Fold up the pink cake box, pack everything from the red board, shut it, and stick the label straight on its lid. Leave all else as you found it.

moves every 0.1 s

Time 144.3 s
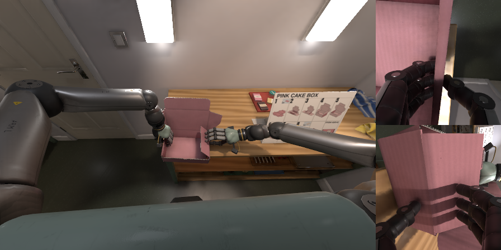C554 R526647336410544504456410502052t500464645i523534646m500534646r477535646e631574279 L465659340507600500400507504004t500512644i523491646m500491646r477491646e400555313 E496554

R491504504499501481500
R492506503499500481500r500500501
R493511502499500481500i500500501
R494516501499500482500
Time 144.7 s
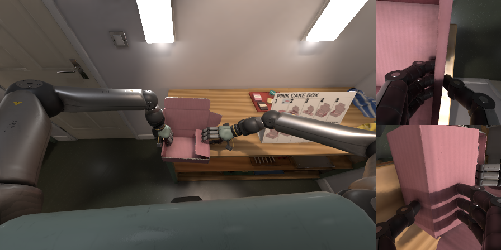C554 R524650337425567504434425504053t500464645i523535647m500535646r477535647e628572286 L465659340507600500400507504004t500512644i523491646m500491646r477491646e400555313 E496554

R497519499499500486500r500499500
R499519498500500490500i500499500
R499513498499500488500t500500501i500499500m500499501
R499505498499500483500r500498500
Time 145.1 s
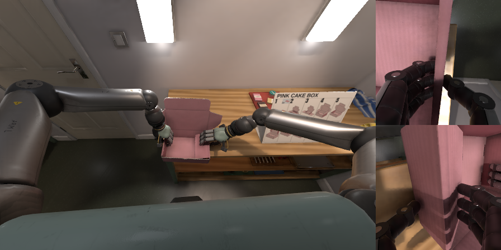C554 R523657337439579503421438504054t500464645i523536647m500536647r477535647e623574292 L465659340507600500400507504004t500512644i523491646m500491646r477491646e400555313 E496554

R500500499499500481500i500498500
R501499499499500480500m500498500e477492530
R501500499498500480500
R501500499498500480500
